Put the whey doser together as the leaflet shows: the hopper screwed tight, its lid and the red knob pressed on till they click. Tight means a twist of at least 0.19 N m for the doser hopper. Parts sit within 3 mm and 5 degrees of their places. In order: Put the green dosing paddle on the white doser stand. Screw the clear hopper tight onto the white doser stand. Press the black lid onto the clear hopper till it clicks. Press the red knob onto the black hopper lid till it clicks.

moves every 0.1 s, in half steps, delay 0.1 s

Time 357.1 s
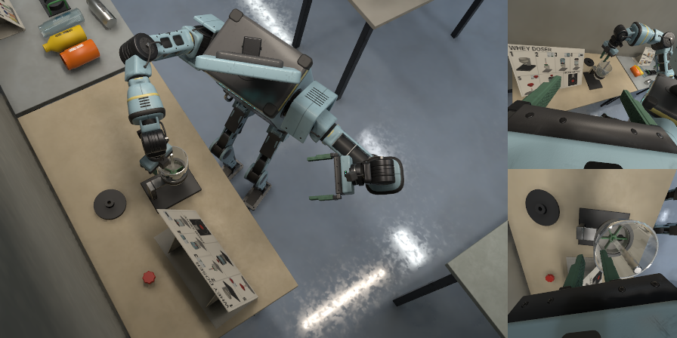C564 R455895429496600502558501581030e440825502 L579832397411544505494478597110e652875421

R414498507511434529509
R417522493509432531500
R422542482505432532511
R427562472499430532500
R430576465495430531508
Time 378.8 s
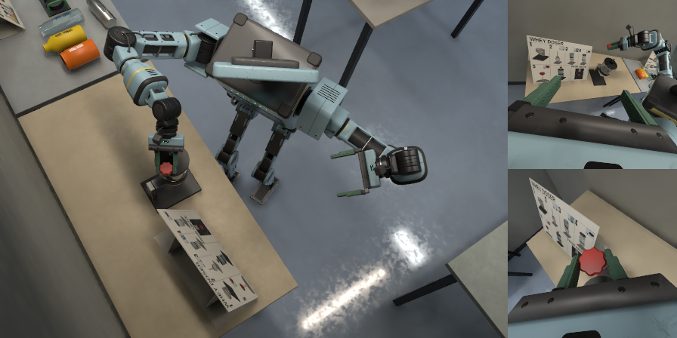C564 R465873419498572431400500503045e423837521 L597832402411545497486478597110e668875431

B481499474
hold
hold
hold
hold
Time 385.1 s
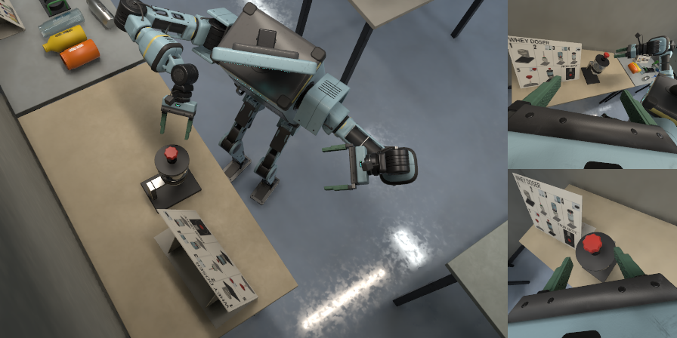C564 R471871451485572432402500521080e428833545 L591832406411544505494478597110e664875430

R511464545e495502527
R508472535e498500520
R505482524e497504510
R503488512
R500498502
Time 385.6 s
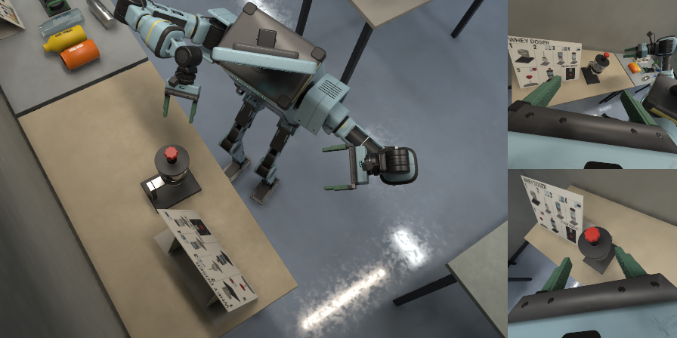C564 R473863461485572432402500521080e427833552 L591832406411544505494478597110e664875430

hold
hold
hold
hold
hold
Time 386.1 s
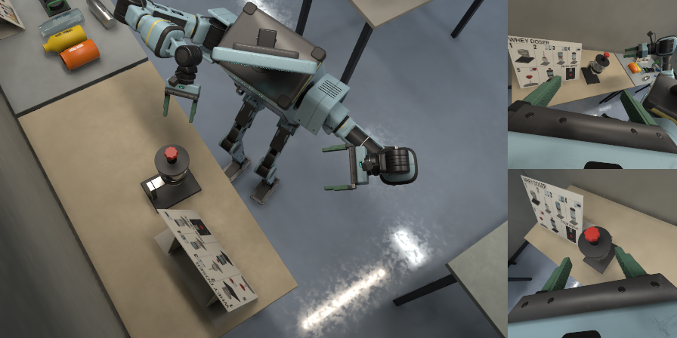C564 R473863461485572432402500521080e427833552 L591832406411544505494478597110e664875430

hold
hold
hold
hold
hold
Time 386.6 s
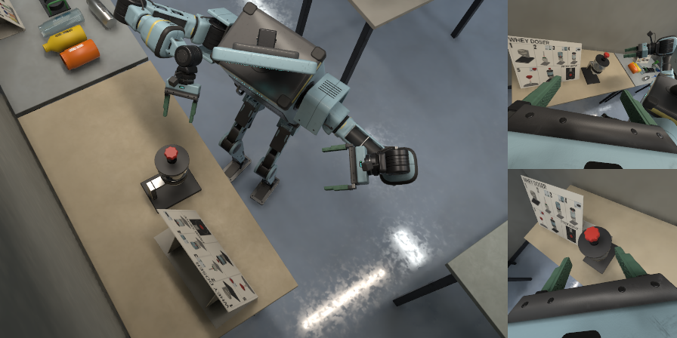C564 R473863461485572432402500521080e427833552 L591832406411544505494478597110e664875430

done
